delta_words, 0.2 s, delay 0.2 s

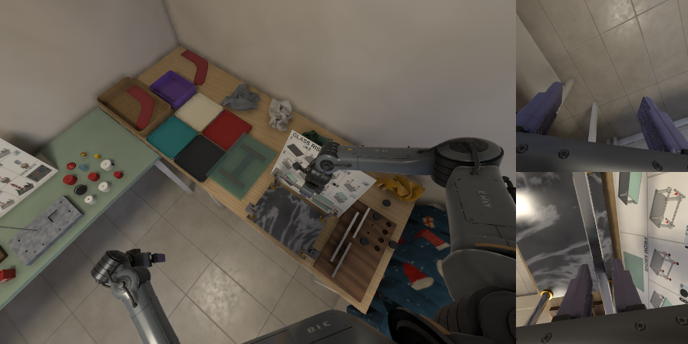R 210 818 247, 0 100 0, 58 0 81, 27. L -420 823 -37, 0 100 0, -96 0 -30, 94. Base. Head -17 68. Camera 1027, 0 92 38, 100 0 0

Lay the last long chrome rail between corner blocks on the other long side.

R right 12 up 29 near 11 cw 5 open 3 L right 0 B500500500
